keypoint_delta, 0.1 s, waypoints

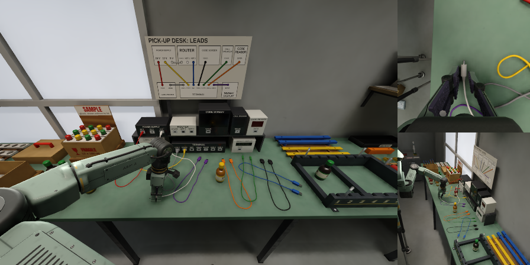R -188 558 347, -19 97 -15, -12 13 98, 20. Base. Head 0 33. Camera 580, 0 54 84, 100 0 0

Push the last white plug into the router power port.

R500502500498503520502497480 B500500500 E497501
